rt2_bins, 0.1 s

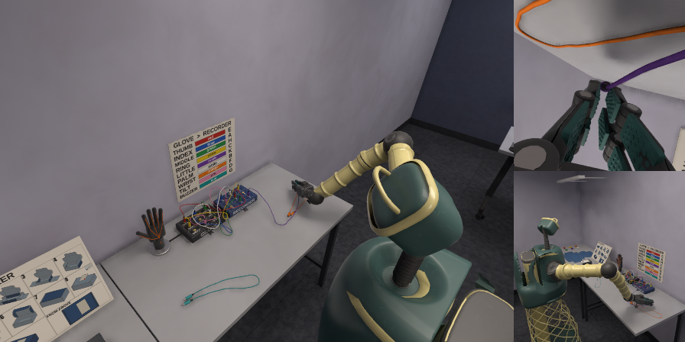R 814 -597 71, 86 -37 -35, 39 92 0, 11. Base. Camera -8 565 1152, 58 -58 -58, -70 -72 3

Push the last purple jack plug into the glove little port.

0 132 137 143 132 136 117 255 128 128 128
